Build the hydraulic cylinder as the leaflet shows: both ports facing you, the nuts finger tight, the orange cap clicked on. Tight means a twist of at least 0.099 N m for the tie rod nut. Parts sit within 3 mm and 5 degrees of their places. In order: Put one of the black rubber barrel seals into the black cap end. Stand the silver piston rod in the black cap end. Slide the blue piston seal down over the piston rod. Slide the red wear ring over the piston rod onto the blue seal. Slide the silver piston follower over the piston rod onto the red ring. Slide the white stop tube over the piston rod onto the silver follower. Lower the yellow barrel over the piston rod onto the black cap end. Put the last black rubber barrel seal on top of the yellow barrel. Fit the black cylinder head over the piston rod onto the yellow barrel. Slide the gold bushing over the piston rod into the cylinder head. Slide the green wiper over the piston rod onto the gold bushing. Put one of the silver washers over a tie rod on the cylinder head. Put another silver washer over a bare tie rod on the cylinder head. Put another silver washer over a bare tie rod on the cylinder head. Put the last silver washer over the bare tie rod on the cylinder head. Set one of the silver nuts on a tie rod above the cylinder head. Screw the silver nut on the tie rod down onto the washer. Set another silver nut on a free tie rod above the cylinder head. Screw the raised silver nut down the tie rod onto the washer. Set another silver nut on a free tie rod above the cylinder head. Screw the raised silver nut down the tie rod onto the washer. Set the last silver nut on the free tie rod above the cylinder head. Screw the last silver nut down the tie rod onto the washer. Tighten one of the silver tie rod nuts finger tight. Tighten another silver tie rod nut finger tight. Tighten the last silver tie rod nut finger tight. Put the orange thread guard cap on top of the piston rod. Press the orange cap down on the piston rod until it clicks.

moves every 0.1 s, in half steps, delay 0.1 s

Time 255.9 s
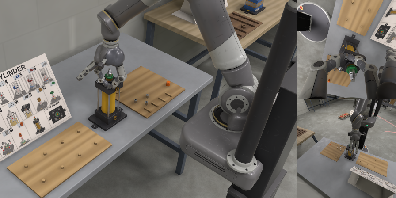C538 R484720554501600501410500544008t500482675i530618662m500514677r470618663e543589505

R500500500500434500500t500496500m500503500
R500500500500398500500
R501500498500394500500t500499500
R501498498500396500500m500502500
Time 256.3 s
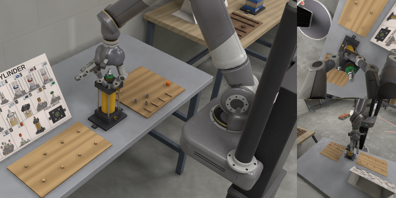C538 R485720555500600501401500516015t500479675i530623659m500517678r470623658e545589507

R501498498500394500500t500503500i500502498m500497500r500501498
R501500498500394500500t500504500m500496500e511498514
R501500498500412500500
R500500500500488500500t500504500m500501500
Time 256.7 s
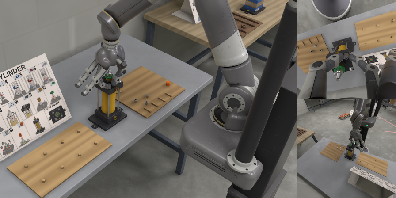C538 R485720554500600501421500438012t500480675i530623659m500516678r470621660e548588511

R499500502500566500500t500502499i500502498m500496498r500504496
R497500500500600500500t500507498i500499501m500487495r500502498
R497500500500606500500t500511495i500495504m500479491r500498502
R500500500500606500500t500512494i500492507m500480491r500495504
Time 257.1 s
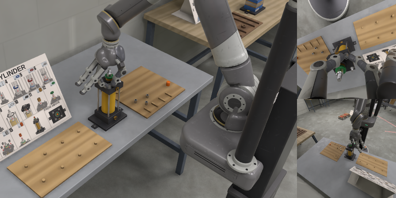C538 R485720554500600501407500463009t500482675i530622660m500514677r470619662e547589510

R502500501500606500500t500509496i500494505m500486494
R502500501500604500500t500503499i500501499m500495498r500501499e483504473
R502500501500598500500t500499501i500506495m500501500r500504497
R502500501500558500500t500497501i500505496m500502500
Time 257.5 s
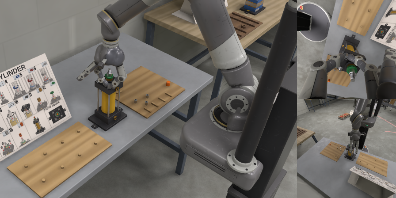C538 R484720555501600501410500544008t500482675i530616664m500514677r470614666e543589505

R502500501500518500500t500496500m500503500
hold
Rt500499500
R500500500500490500500t500499500i500502498m500502500r500502498
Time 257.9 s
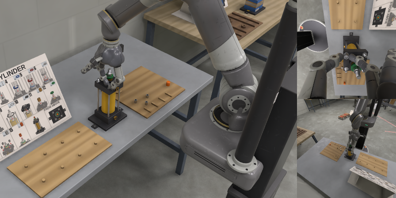C538 R485720555501600500425500566015t500479676i530621661m500517677r470618663e542590503

R500500500500454500500i500503497m500502500r500504496
R501500498500414500500r500505495
R501498498500398500500i500505496m500502501r500505496
R500498500500396500500r500508493
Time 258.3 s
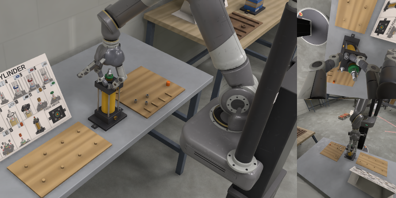C538 R485720554501600501407500536017t500478676i530620661m500519677r470618663e544589506

R500500500500394500500r500505496
R501500498500396500500t500504500m500496500r500504496
R501500498500396500500m500495500r500502498
R501500498500410500500t500504500m500495500
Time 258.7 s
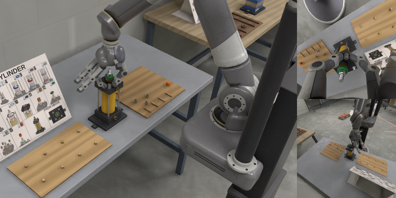C538 R485720554500600501410500456017t500478676i530625657m500519678r470623659e548588511

R500500500500486500500t500504500m500495500e498500496
R497500500500568500500t500502499i500499501m500496498
R497500500500602500500t500506497i500496504m500487494r500495504
R499500502500606500500t500512495i500493506m500481491r500493506
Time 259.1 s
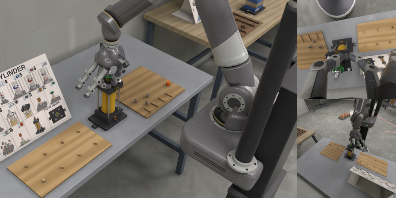C538 R485720554500600501416500445010t500482676i530625657m500515678r470624657e548588511

R502500501500604500500t500513494i500491507m500481491r500493506
R502498501500604500500t500510496m500486494
R502498501500604500500t500503499i500504497m500495498r500501499
R502498501500590500500t500498500m500501500r500504496
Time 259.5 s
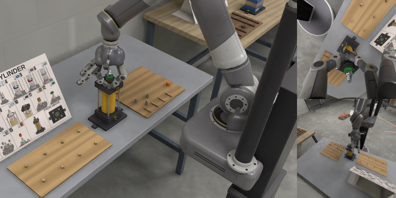C538 R485720554501600501403500524007t500483675i530612667m500514677r470617663e545589506

R502498501500514500500t500497500i500509493m500502500
R500500500500432500500t500496500i500506495m500502500e507498508
R500500500500400500500
R501500498500394500500
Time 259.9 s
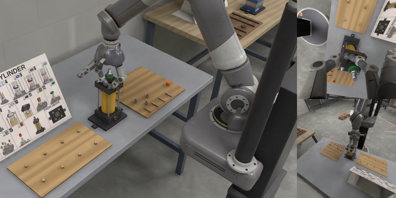C538 R485720554501600501407500536013t500480675i530620661m500516677r470621660e544589505

R501498498500394500500t500501500i500501499
R501498498500396500500t500503501i500503497m500497501r500503498
R501500498500396500500m500496501
R500500500500412500500t500504500i500503497m500496500
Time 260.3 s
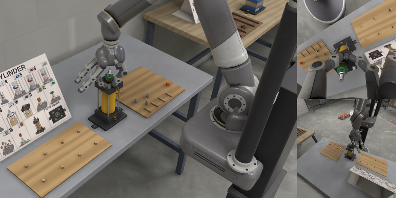C538 R485720554500600501410500456014t500479675i530622660m500517678r470622659e548588510

R500500500500488500500t500505500m500499500
R499500502500568500500t500503499m500493498
R497500500500600500500t500508497i500499500m500485494r500495505
R497500500500606500500t500512494i500496503m500477489r500493506e482504475
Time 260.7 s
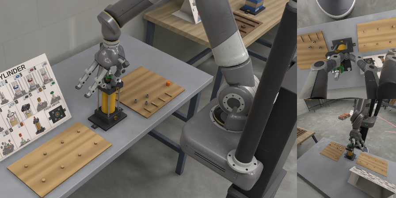C538 R485720554500600501416500446010t500482676i530621660m500515679r470624657e548588511

R500500500500606500500t500514494i500494505r500493506
R502500501500604500500t500510496m500484493
R502498501500604500500t500503499i500503498m500495498r500501499
R502498501500588500500t500499500i500505496m500501500r500504496
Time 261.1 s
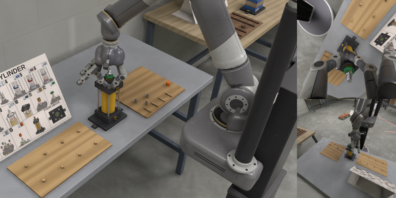C538 R484720554501600501403500525007t500483676i530613667m500513678r470617663e545589506

R502500501500514500500t500497500m500502500
R500500500500434500500t500496500m500503500
R501500498500400500500t500495500m500504500r500502499
R501500498500394500500i500506495m500505500r500502498
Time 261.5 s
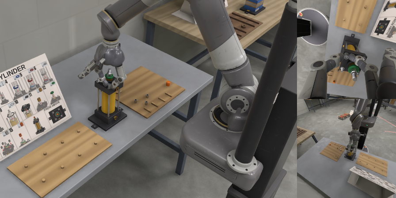C538 R484720554501600501407500536013t500480676i530616665m500516678r470621660e544589506

R501498498500394500500t500499500m500503500r500502498e513496516
R501500498500394500500t500505500i500508493m500495500r500501499
R500500497500396500500m500494500r500504496
R500500500500410500500t500505500m500494500
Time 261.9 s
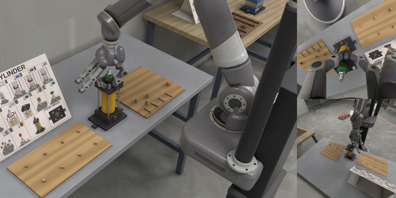C538 R485720554500600501410500456018t500478676i530620661m500519678r470620661e547588510

R500500500500486500500t500502500m500494500
R499500502500568500500t500503499m500495498
R499500502500602500500t500508497i500499500m500487494r500502498
R499500502500606500500t500513494i500496503m500480490r500498502
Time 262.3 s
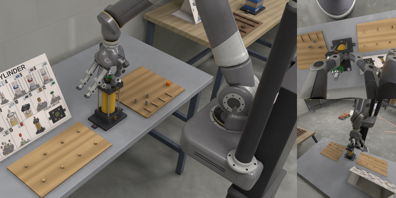C538 R485720554500600501416500445010t500481676i530622660m500515679r470620661e548588511

R502500501500604500500t500514494i500493506m500479490r500495504e482502475
R502498501500606500500t500510496i500497502m500484493
R502498501500606500500t500503499i500503498m500495498r500501499
R502498501500596500500t500499500i500506496m500501500r500504497
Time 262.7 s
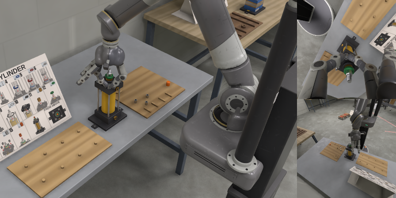C538 R484720554501600501403500524007t500482675i530614666m500513678r470615665e544589506

R502498501500558500500t500497500i500503498m500502500r500503498
Rt500496500i500502498m500503500r500502499
R502500501500502500500t500496500i500501499m500503500
hold
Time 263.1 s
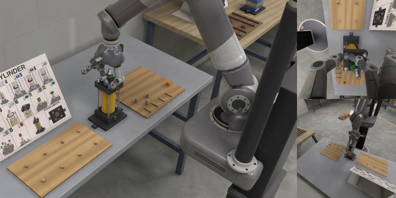C538 R484720555501600500425500566013t500480676i530618663m500516678r470618663e543590504

Rt500499500i500505496m500503500r500503497
Ri500506495r500506495
Rr500505496
R500500500500476500500i500505496r500505496
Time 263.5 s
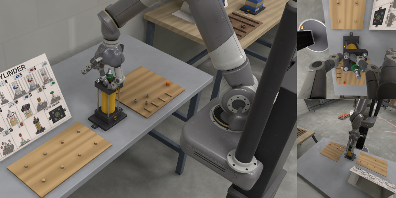C538 R485720555501600500425500566018t500477676i530620662m500520678r470618663e543590504

R500500497500432500500r500504496
R500500497500402500500
R500500500500396500500r500503497
R500498500500396500500i500501499r500505496
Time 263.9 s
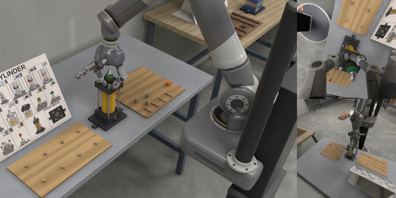C538 R485720554501600501403500526019t500477676i530624658m500520678r470621660e545589506

R501498498500396500500
R501500498500396500500t500504500m500494500r500503497e511498514
R501500498500396500500
R500500500500444500500t500504500m500494500
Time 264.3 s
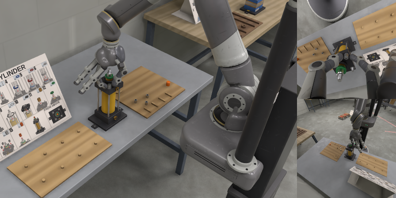C538 R485720554500600501415500447017t500478676i530625657m500519678r470625657e548588511

R499500502500532500500t500499500m500494499
R499500502500588500500t500502499i500499500m500495498
R499500502500604500500t500507497i500495504m500487494r500495505
R500500503500606500500t500513495i500493506m500480491r500493506
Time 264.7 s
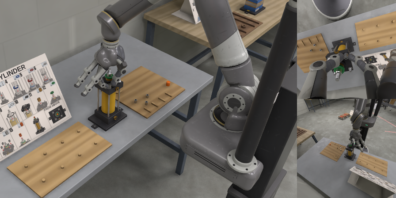C538 R485720554500600501411500454011t500480676i530624657m500514678r470625657e548588510

R503500503500606500500t500514495i500492506m500479490r500493506
R503498503500606500500t500506498i500498501m500490496r500499501e485504475
R503498503500604500500t500499500i500505496m500501500r500505496
Rt500497500m500502500
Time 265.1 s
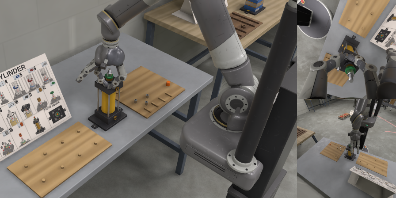C538 R484720554501600501406500534007t500482675i530616663m500513678r470619662e544589506

R502500501500468500500t500496500i500504497m500502500
R500500500500410500500t500496500m500502500
R500500497500396500500t500498500
R500500497500394500500t500501500
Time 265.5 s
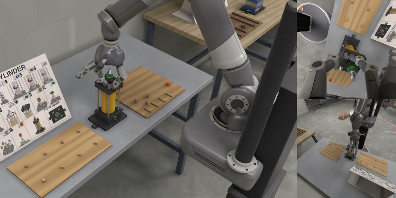C538 R485720555501600501404500526014t500479675i530623659m500517678r470623658e545589506

R501500498500394500500t500501500
R501500498500396500500t500503501i500502498m500495500r500501498
R501498498500398500500t500503501
R500498500t500504501m500495500
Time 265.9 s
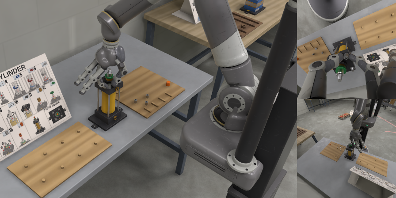C538 R485720554500600501415500447014t500479675i530623658m500517678r470623658e548588511

R499500502500532500500t500502500m500500499e490502490
R499500502500590500500t500505498i500498502m500490496r500504497
R500500500500604500500t500509496i500495504m500482492r500501500
R500500500500604500500t500513494i500493506m500477490r500496503
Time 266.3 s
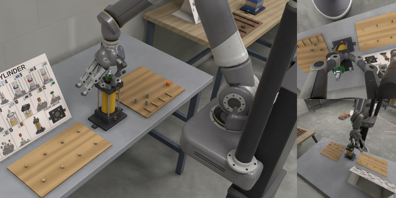C538 R485720554500600501411500454010t500481676i530624657m500515678r470620661e548588510

R502500501500606500500i500492506r500491507
R502500501500606500500t500506498i500498501m500489496r500498502
R502498501500604500500t500499500i500504496m500501500r500507494
R502498501500580500500t500498500m500502500r500509493e486504479
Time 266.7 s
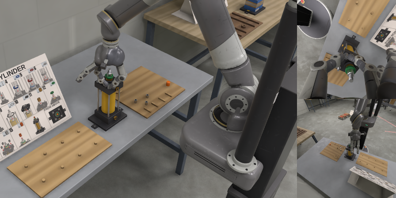C538 R484720554501600501406500534007t500482675i530616663m500513678r470612667e544589506

R502500501500536500500t500497500i500504497m500503500r500507494
Rt500496500m500503499r500505496
hold
Rt500499500m500503500
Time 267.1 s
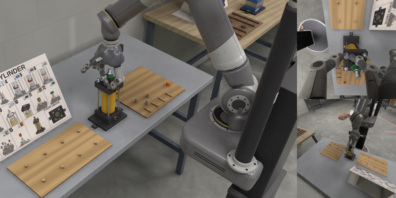C538 R484720555501600501425500566014t500479676i530622658m500517678r470619662e543590503

R498500499500500500500i500501499r500503497
Ri500502499r500503497
Rr500503497
Rr500505496
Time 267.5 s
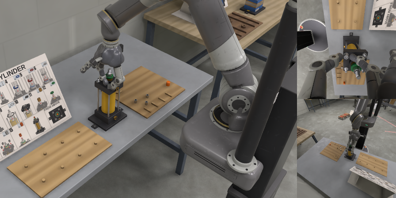C538 R484720555501600501425500566018t500478676i530623658m500519678r470620661e542590503

R503488500
R501470498
R502448501
R502424504500498500500
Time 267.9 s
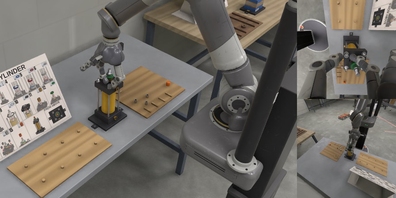C538 R484717554501600501425500566018t500478676i530624657m500520678r470624657e544589503

R515428520500490500500t500499500m500501500
R539454544500476500500i500501499
R554484564500466500500m500501500
R557510569500464500500
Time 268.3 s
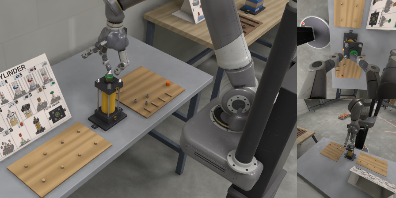C538 R489703559500600501419499558019t500477676i530624657m500520678r470625657e553584503

R560524566500464500500t500499500m500501500
R561526567500464500500
R562526570502464501500
R560526569502464501500
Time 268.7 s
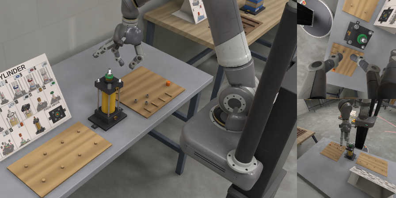C538 R502707575499600501406499533021t500477676i530625657m500521678r470625657e555585510

R558528568502464501500t500499500m500501500
R557528569502464501500
R557536569502464501500e495520547
R557552566500464500500
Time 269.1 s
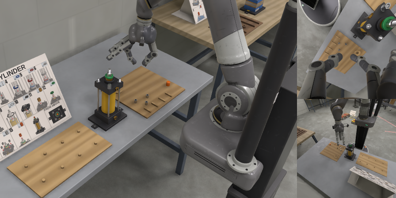C538 R515713590498600501400498505022t500476676i530625657m500522678r470625657e556587520

R549570557500470500500
R536584547502478501500
R525596530502484501500t500499500m500501500
R513604513502492501500
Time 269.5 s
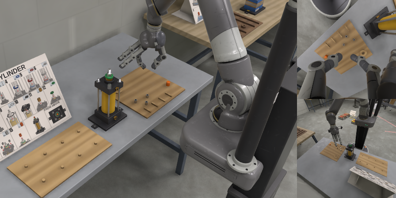C538 R526728603498600500402497481023t500476676i530625656m500522678r470625657e554595534

R505604504
R500600500
R498586499m500501500
R498562499
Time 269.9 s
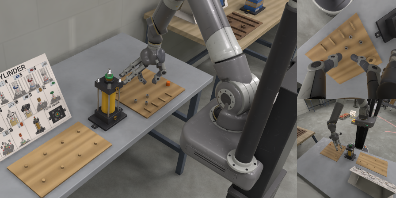C538 R528752605497600499403497478024t500475676i530625656m500523678r470625657e549606546

R498536499
R500516497
R500506500
hold
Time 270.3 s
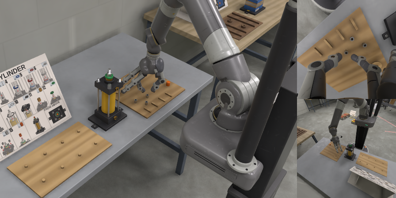C538 R528761605497600500403497478025t500475676i530625656m500524678r470625657e548612551

hold
hold
hold
hold
R498508499500488500500
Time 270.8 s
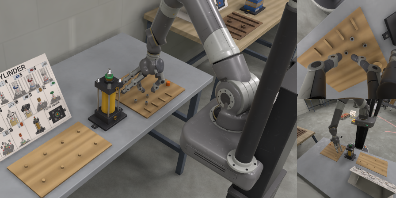C538 R528761605497600500402497478025t500475676i530625656m500524678r470625657e548612551

R497518497500476500500e498510509
R498526499500478500500
R498530499500486500500
R500524500
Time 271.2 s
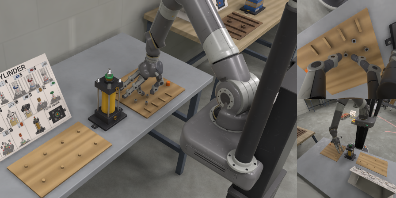C538 R528766605497600500407497464025t500475676i530625656m500524678r470625657e548614553

R500516500
R500506500
hold
hold
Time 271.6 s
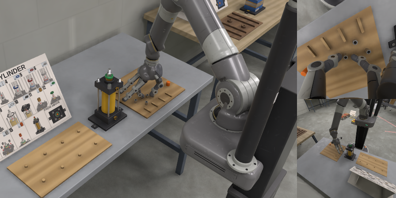C538 R528769605497600500407497463025t500475676i530625656m500524678r470625657e547617555

Rt500504500m500495500
Rt500505500
Rt500505500m500495500
Rt500505500m500495500
Rt500505500m500495500
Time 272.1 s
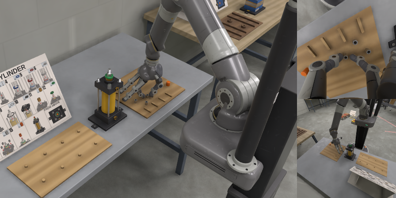C538 R528769605497600500407497463017t500479676i530625656m500519678r470625657e547616555

Rt500505500m500495500
Rt500505500m500494500
Rt500503499i500498501m500494498r500499501
Rt500506497i500493506m500489495r500495504
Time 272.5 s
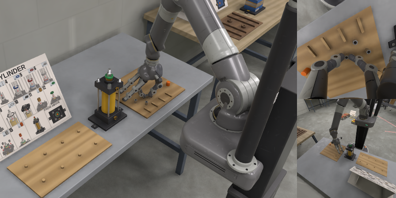C538 R528769605497600500407497463009t500483677i530625657m500516679r470625657e547616555

Rt500509495i500493506m500485492r500493506
Ri500492506m500486493r500493506
Rt500510496i500492506m500485494r500492506
Ri500492506r500492506
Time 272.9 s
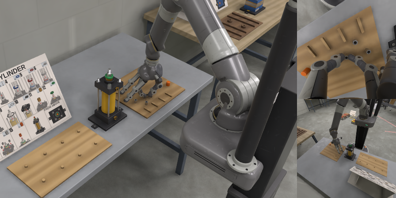C538 R528769605497600500407497463007t500483675i530616664m500514678r470618663e547616555

Ri500492505r500492506
Ri500492505r500492505
R500496500i500492505r500492505
R498480499i500492505m500484494
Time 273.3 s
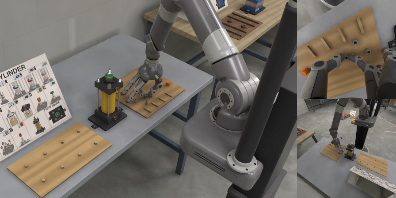C538 R528769605497600500407497463007t500484675i530606670m500515678r470607670e547616555

R498456499i500492504r500494503
R500428500
R503410500i500495502r500496502
R502398501r500496502
